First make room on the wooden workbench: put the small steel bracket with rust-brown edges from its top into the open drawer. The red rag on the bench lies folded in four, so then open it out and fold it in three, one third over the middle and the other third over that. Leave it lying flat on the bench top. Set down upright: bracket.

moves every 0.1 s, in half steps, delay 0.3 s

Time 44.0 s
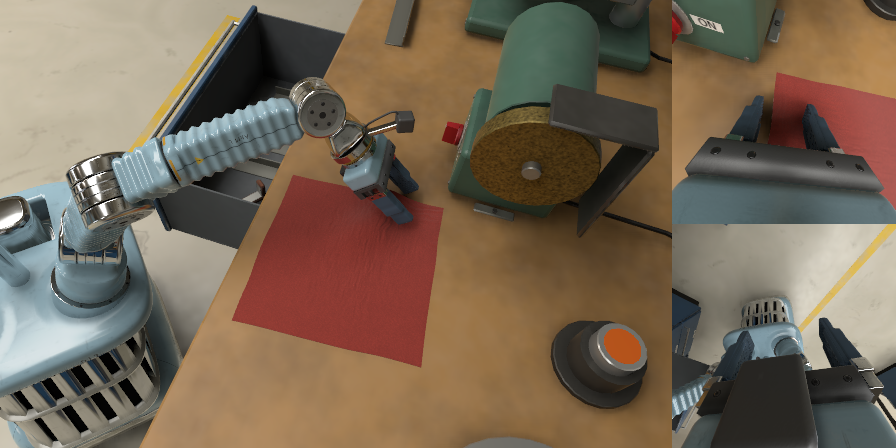C558 R341665256500600500411500455094e293647305 L542674368566572480476495403056e429653358

L495492484
L495484486494500500500
L493476488488500503500
L495472490476500505496
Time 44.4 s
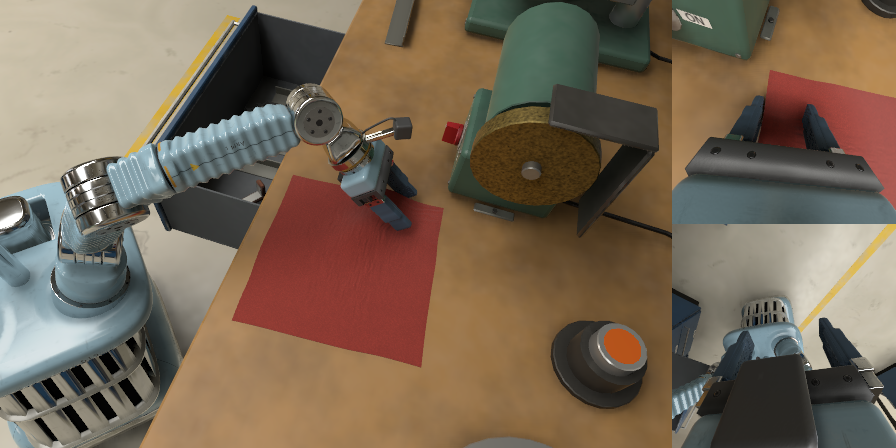C558 R341665256500600500411500455094e293647305 L541674365566572481477495403056e428654356

L498468494462500508500
L500472504443500513490
L501480514425500519500
L501492520431500516484
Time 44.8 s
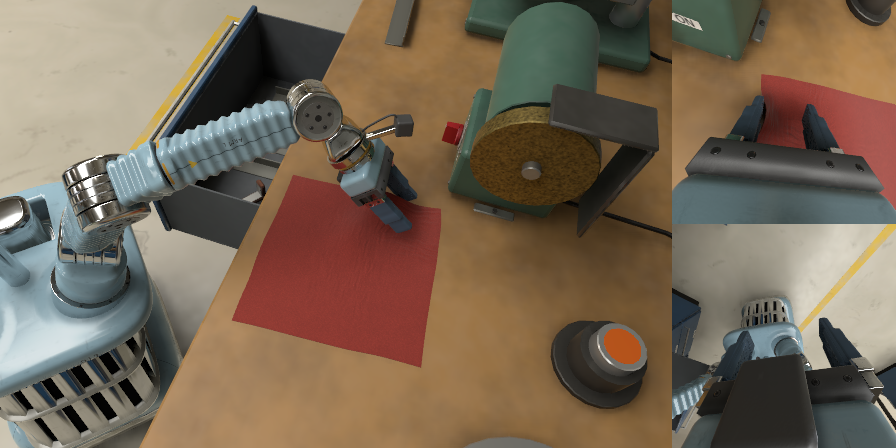C558 R341665256500600500411500455094e293647305 L540671362565572474477487404052e429653358

L499510512458500509500
L498520508488500501473
L499518514504500498500
L501510518506500498500
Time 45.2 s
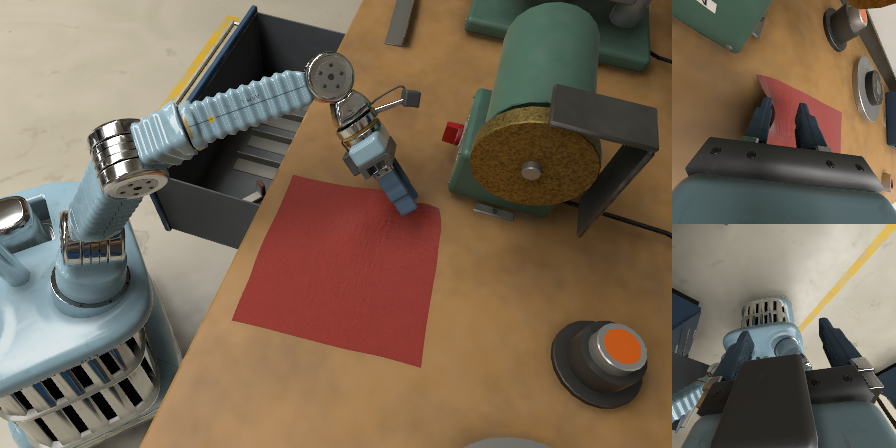C558 R341665256500600500410500455094e293647305 L541668364558560445481444419027e433652373

L501502512
hold
hold
L498500502
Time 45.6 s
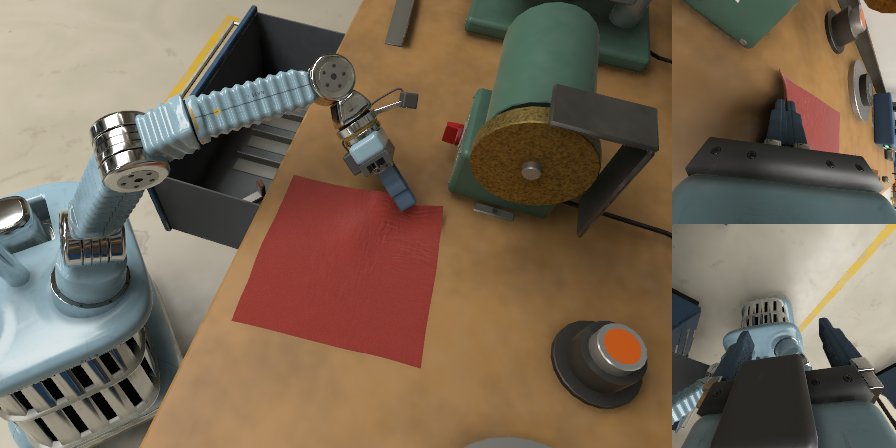C558 R341665256500600500411500455094e294647305 L541671367558558442481441422002e433652375

hold
L498500502504500500500
L500498496532500494500
L501490488573500484500
L503484478603500478500
L502478470613498473500
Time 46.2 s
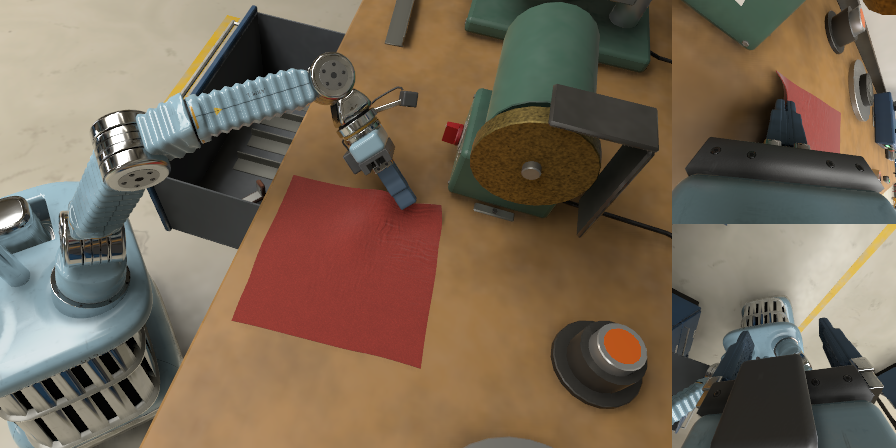C558 R341665256500600500410500455094e293647305 L541671367558558443481442421002e433652376

L496472460615500473500
L489464449611500473500
L484462435571500482500
L481460425520500495500
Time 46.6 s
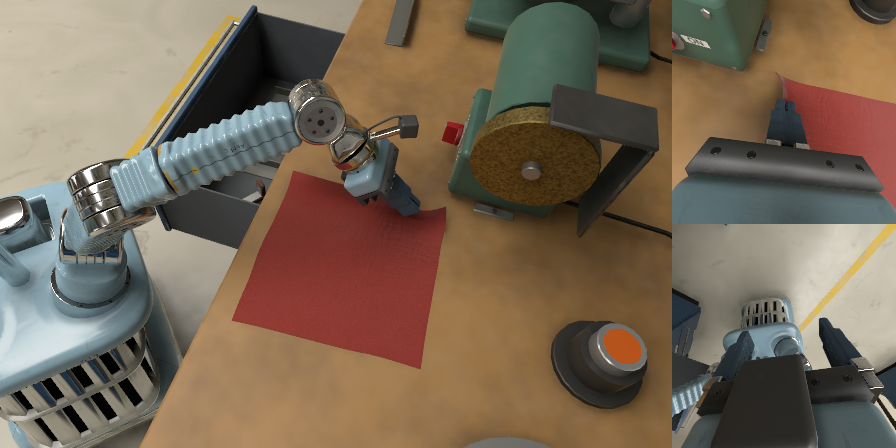C558 R341665256500600500411500455094e294647305 L542669362569572490476509403002e430655356

L482464433482500503500
L482472439468500506500
L480486439472500506500
L478500439482500505500
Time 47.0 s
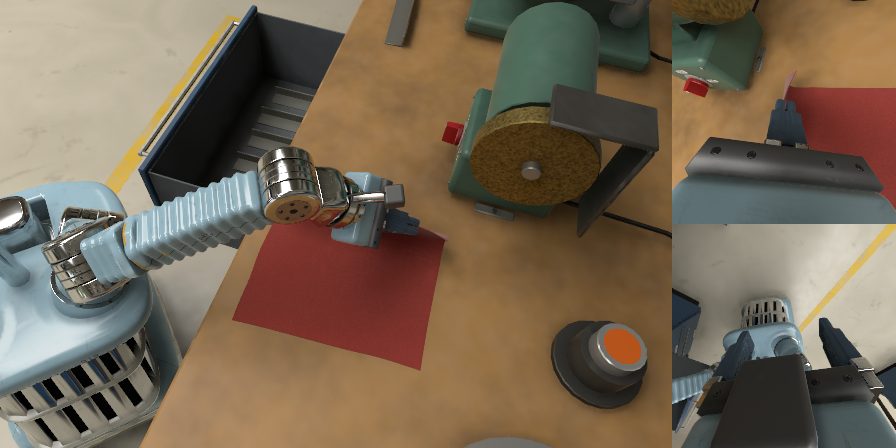C558 R341665256500600500411500455094e293647305 L539662349575564516479546414002e425663336

L483522451504500500500
L490540473530500494500
L495542486543500489500
L496532496547500487500
